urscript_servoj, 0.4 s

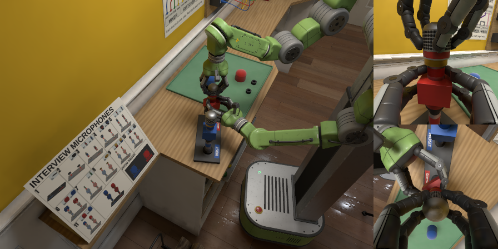R joints -28 11 31 75 107 163 122, 486 21 225, 0 0 -100, 97 22 0, 17, tips 18 -16 146, 18 17 146, -18 18 146, -18 -17 146. L joints -4 -29 24 71 131 -49 -23, 483 23 159, 77 -64 0, -64 -77 0, 23, tips 18 19 146, 18 -20 147, -18 -31 145, -18 32 146. Torso joints 846. Base. Camera 435 830 946, 12 -64 -76, -98 -20 0
servoj([-0.4971, 0.1971, 0.5449, 1.3113, 1.8615, 2.8405, 2.1348]) # right
rq_move(220) # right
set_thumb([0.018, -0.016, 0.146]) # right
set_index([0.018, 0.017, 0.146]) # right
set_middle([-0.018, 0.018, 0.146]) # right
set_ring([-0.018, -0.017, 0.146]) # right
servoj([-0.0655, -0.5002, 0.4244, 1.2416, 2.2851, -0.8518, -0.4003]) # left
rq_move(209) # left
set_thumb([0.018, 0.019, 0.146]) # left
set_index([0.018, -0.020, 0.147]) # left
set_middle([-0.018, -0.031, 0.145]) # left
set_ring([-0.018, 0.032, 0.146]) # left
set_torso([0.846])
set_base([0.000, 0.000, 0.0000])

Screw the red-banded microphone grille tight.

servoj([-0.4938, 0.2209, 0.4880, 1.3554, 1.8424, 2.8692, 2.2949]) # right
rq_move(250) # right
set_thumb([0.017, 0.001, 0.138]) # right
set_index([0.022, -0.009, 0.133]) # right
set_middle([-0.014, -0.008, 0.134]) # right
set_ring([-0.014, 0.010, 0.133]) # right
servoj([-0.0640, -0.5010, 0.4244, 1.2421, 2.2849, -0.8548, -0.3989]) # left
rq_move(238) # left
set_thumb([0.018, -0.004, 0.136]) # left
set_index([0.018, 0.014, 0.131]) # left
set_middle([-0.018, -0.010, 0.140]) # left
set_ring([-0.018, 0.012, 0.141]) # left
set_base([0.000, 0.000, 0.0001])
